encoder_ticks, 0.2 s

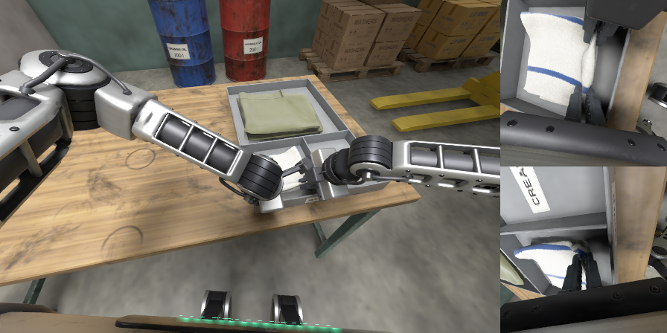R joints 71 53 -96 122 -126 56 150, 406 -130 35, 32 29 -90, -89 -23 -39, 8. L joints 87 11 -114 113 -134 67 38, 382 -44 35, 43 -20 -88, -89 -22 -39, 8. Torso joints 400. Base. Head 3 52. Camera 116 4 467, 62 3 -78, 5 -100 0
2858,2657,952,3434,618,2690,3759,8,3033,2169,746,3333,521,2807,2480,8,400,0,0,2048,2081,2634

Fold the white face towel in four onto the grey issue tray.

2850,2659,948,3437,605,2688,3762,5,3024,2164,742,3335,508,2814,2493,4,400,0,0,2048,2079,2634
